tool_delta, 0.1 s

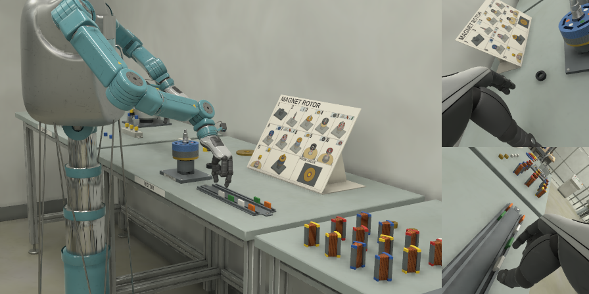R 6 492 1901, 0 100 0, 52 0 -86, 29, tips 15 16 124, 15 77 125, 6 44 74. L -153 398 2430, 0 100 0, -95 0 32, 96, tips 15 13 123, 22 -106 124, 4 -106 125. Base. Camera 551, 0 20 98, 100 -1 0

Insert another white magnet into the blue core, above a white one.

R500500504500500500499t500502500i500499500m499499500 L500500500t500500500i500500500m500500500 B500500500
